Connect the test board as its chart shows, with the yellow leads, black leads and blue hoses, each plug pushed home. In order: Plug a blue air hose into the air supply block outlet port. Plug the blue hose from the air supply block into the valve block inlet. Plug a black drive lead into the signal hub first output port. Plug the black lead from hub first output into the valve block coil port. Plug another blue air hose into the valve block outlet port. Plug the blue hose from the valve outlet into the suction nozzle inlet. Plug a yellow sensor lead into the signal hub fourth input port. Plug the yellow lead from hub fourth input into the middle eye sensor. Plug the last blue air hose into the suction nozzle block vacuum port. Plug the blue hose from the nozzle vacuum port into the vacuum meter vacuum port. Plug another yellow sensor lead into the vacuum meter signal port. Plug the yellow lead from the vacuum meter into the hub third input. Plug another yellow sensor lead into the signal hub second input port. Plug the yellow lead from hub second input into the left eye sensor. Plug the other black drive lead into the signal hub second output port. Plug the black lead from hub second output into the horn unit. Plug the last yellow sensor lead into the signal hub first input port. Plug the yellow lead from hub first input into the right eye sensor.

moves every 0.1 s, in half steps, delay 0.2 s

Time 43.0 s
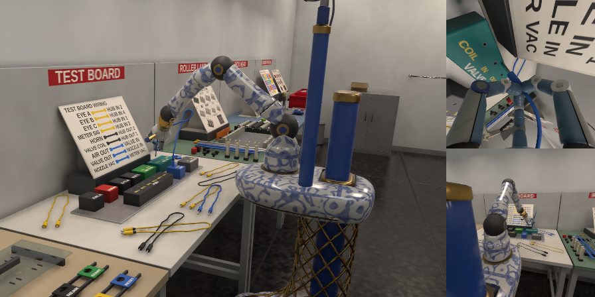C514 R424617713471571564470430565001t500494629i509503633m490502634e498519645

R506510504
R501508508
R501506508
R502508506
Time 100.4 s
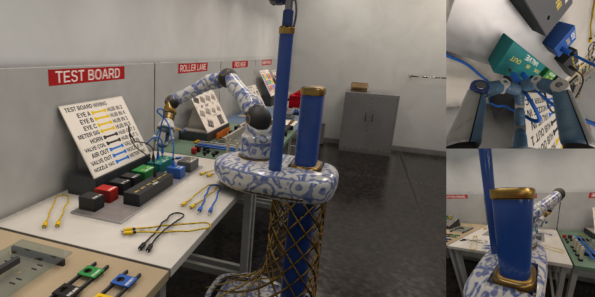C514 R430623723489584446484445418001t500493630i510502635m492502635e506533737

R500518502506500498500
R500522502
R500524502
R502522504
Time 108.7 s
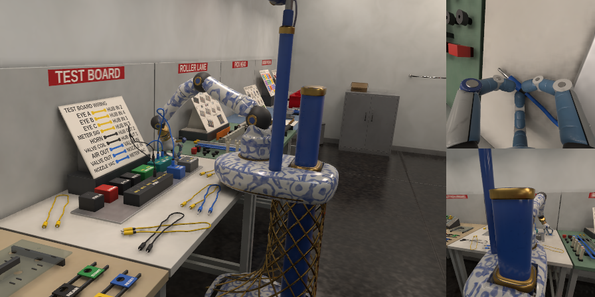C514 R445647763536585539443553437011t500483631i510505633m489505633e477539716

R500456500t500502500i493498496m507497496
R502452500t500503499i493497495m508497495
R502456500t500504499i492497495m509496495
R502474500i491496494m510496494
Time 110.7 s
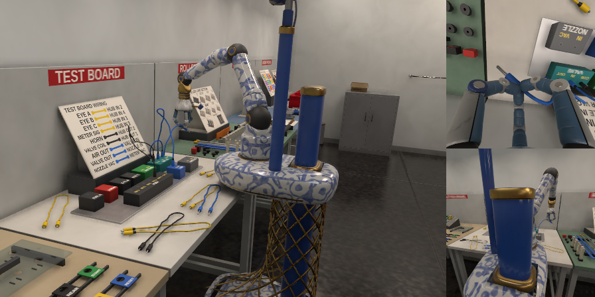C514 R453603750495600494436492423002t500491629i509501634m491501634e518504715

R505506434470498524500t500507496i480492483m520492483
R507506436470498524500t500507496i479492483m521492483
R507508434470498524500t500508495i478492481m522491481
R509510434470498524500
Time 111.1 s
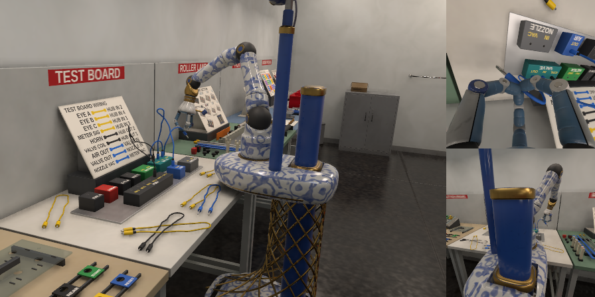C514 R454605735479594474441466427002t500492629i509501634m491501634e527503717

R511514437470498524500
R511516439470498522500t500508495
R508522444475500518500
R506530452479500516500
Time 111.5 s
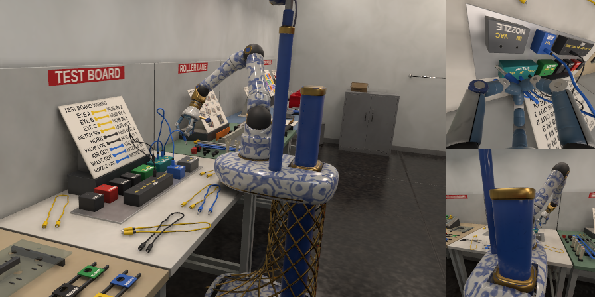C514 R455608720464582455450442436002t500492629i509501634m491501634e536506723

R505534462483500513500
R506534472489500507500
R504526480
R501518488498500502500
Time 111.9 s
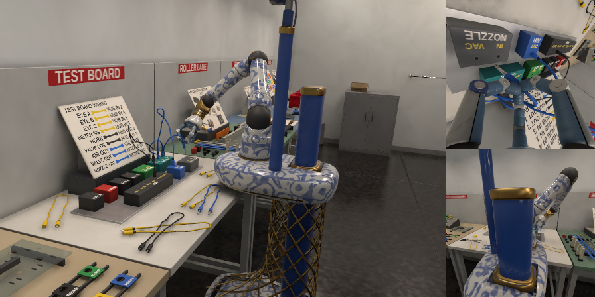C514 R456614712457572446455431443001t500492629i509501634m491501634e541512730

R500508494
R502502498
hold
hold
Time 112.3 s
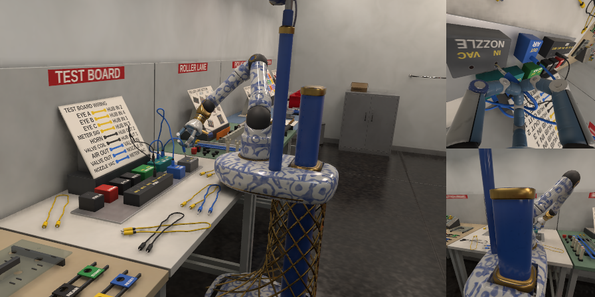C514 R456617710456571445456430444001t500492629i509501634m491501634e541516733

R494508496
R491514491
R488514493
R490510495
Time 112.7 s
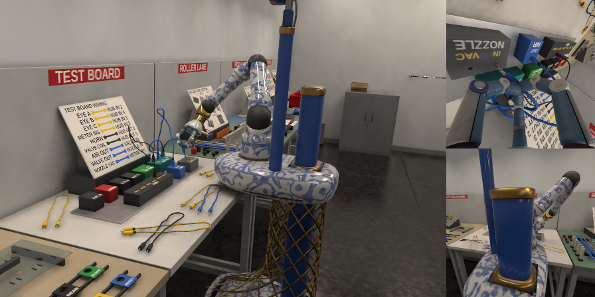C514 R455619709456571445456430444001t500492629i509501634m491501634e540517734

R492508497
R492508499
R494508500
R498508502
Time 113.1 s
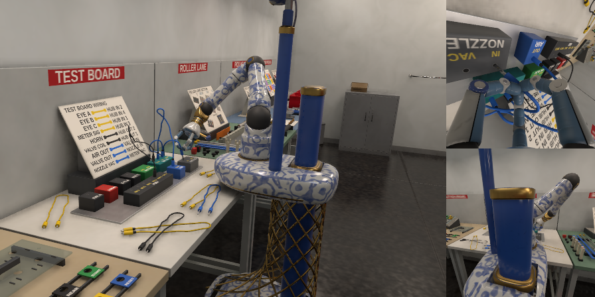C514 R453621708456571445456430444001t500492629i509501634m491501634e538519736

R507504509506500494500i478491481
R515500515515498491500
R519502517517498489500
R519504517515500489500
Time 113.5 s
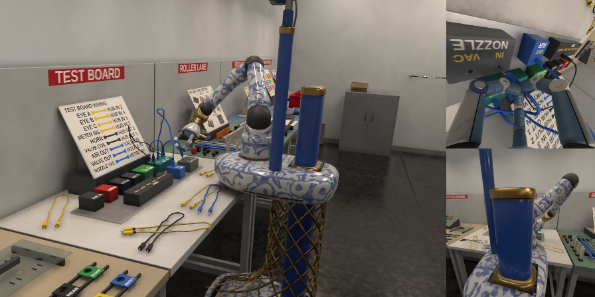C514 R455622710459575448454434440001t500492629i509501634m491501634e536516733

R513502511511500491500
hold
Rt500509494
hold
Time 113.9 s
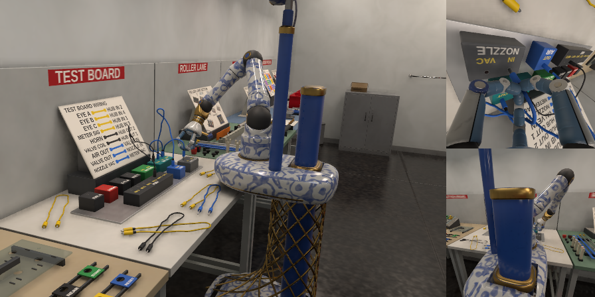C514 R458622712464581454450442436002t500492630i509501635m491501635e534512729

hold
R500506500506500494500i477491480m523490480
R500512500513500491500
R500516498511500491500
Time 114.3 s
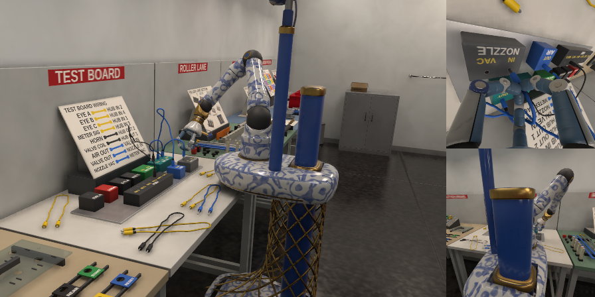C514 R458623712465583456450444435001t500493630i509502635m491502635e533511728

R502520498507500492500
R502518500
R502522500502500498500
R502524500
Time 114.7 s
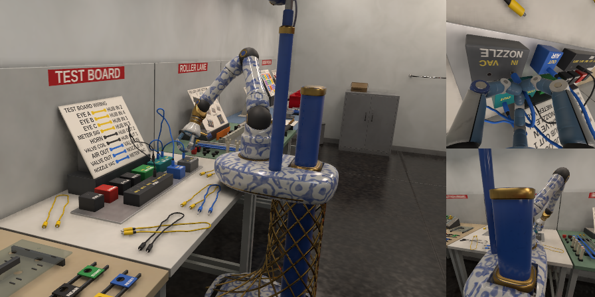C514 R458625712469586460447449432001t500494630i509503635m491503635e529509726

R504522500
R504522500
R502522500
R502522500
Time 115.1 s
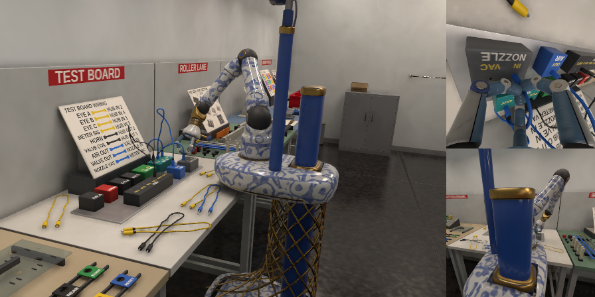C514 R458628712469586461447450432001t500494629i509503635m490504635e528511727

hold
hold
R500512500t500506496
R502506500i477488481
R502504500t500503498i482491486m519490485
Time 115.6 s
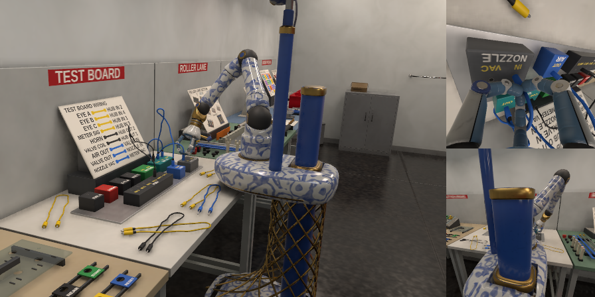C514 R458628712469586461447450432001t500495628i509504635m490505635e528511727

R502504500t500498501i492497493m509496493
Rt500489503i504504497m496503497
Rt500487504i508506498m493506497
Rt500489502i509507498m492506497
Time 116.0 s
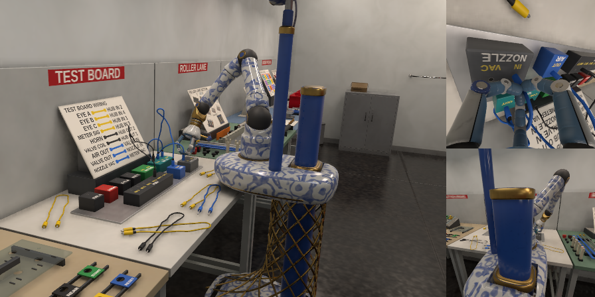C514 R458628712469587461447450431004t500492630i510504634m490505634e528511727

Rt500495501i506505500m493505499
Ri502501500m498501500
R500498500t500497500i502501501m498501501
R502492502t500494500i504502501m497502501
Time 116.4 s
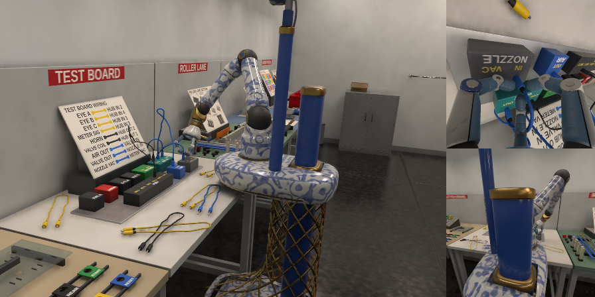C514 R458629712469587461447450431024t500481632i517510632m482510632e528511727

R504482504t500495500
R508466507
R509452511t500499500m498501500
R515450519t500493500i506503500m493504500
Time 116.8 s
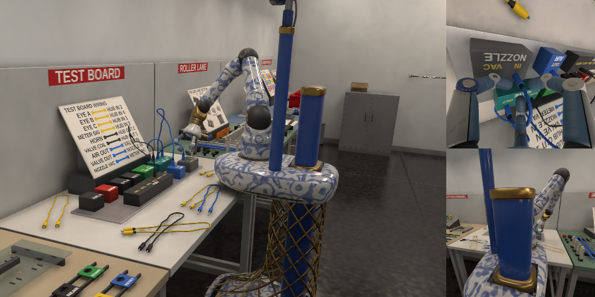C514 R459624713469587461447450431032t500476632i521512633m480512633e530508725

R520456526t500498500i501501500m497501500
R524458532t500494500i506503500m494503500
R521460534498500500500t500499500i501501500m499500500
R519468536496506498500t500494502i506503503m495503503
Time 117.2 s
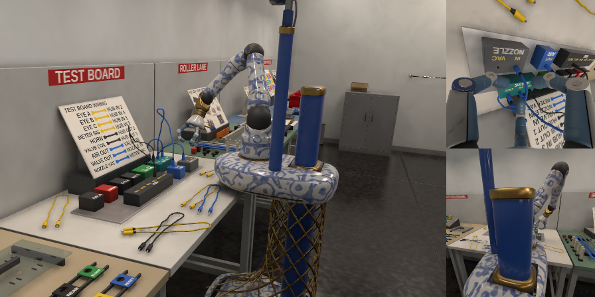C514 R463614719469587461447450431040t500472632i524514633m475514633e536503719

R517478539494512494500i504502502m497502502
R510490547491518491500t500493507i508505508m493505508
R506498551489524489500i503502502m497502502
R504502550489528485500t500495505i504502504m496503504
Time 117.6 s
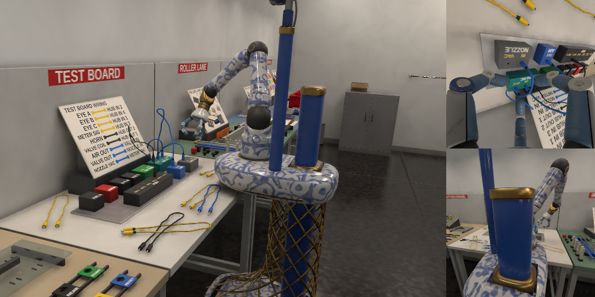C514 R467608728469586460439450439052t500466635i530517636m470517636e538502718

R502502550489530485500t500500499i499500499m500500499
R500500550489530487500t500502497
R500500552489530487500t500503496i497498497m503498497
R502500550489528485500t500504497i498498500m503498500
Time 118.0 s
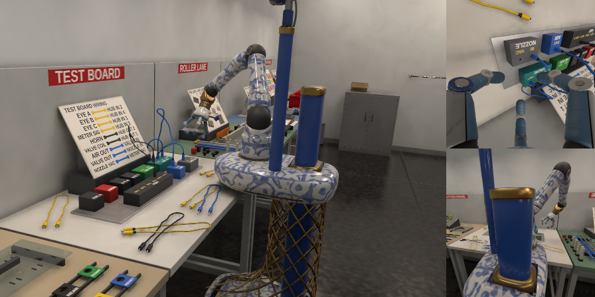C514 R468608739469586459422452459058t500464638i532519638m468519638e536506722

R504500550489528485500t500507496i492495498m508495498
R504500550489528487500t500502498i497498496m503498496
R504500550489530487500t500501497i498499495
R504502550489530485500t500499499m500500497
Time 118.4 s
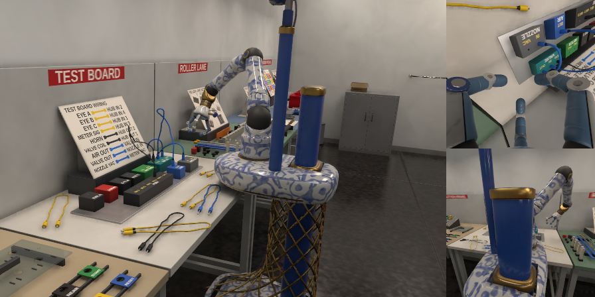C514 R468608750469585458411459482044t500470634i526515636m474515636e534510727

R504502550491528485500t500501499i498499499m503498499
R502502550491526487500t500502500i496498500
R502502546491526487500t500503500m504498500
R501500534493520491500t500503500
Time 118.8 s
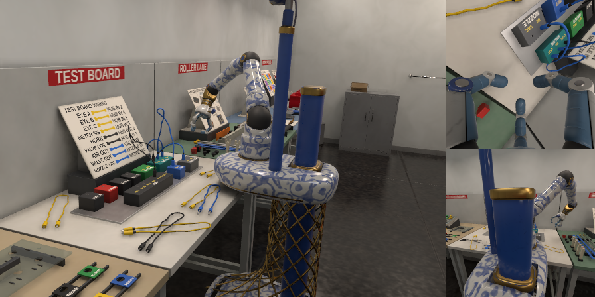C514 R469608761469585457405468505043t500469633i525514633m476514633e531515732

R500500522496512496500t500503500
R501500510498506498500t500504499i496498498m503498498
Rt500505498i493496496m507496496
Rt500501500i500500499m499500500
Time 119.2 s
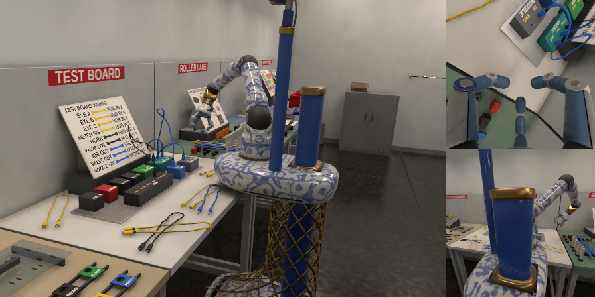C514 R470608766469585457405474517036t500473632i522513633m478513633e530518734

Ri502501501m498501501
hold
B498503500
B493509500
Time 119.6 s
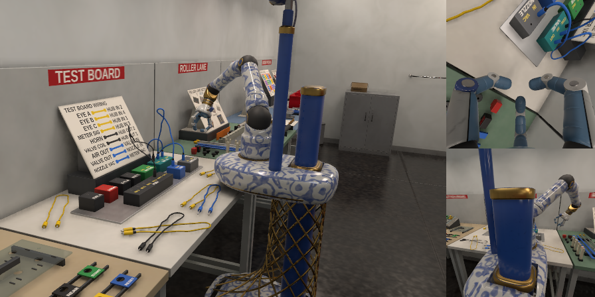C514 R470608766469585457405473517034t500474632i521512632m479512632e530518734

B488516501
B483521501
B479526501
B476531501
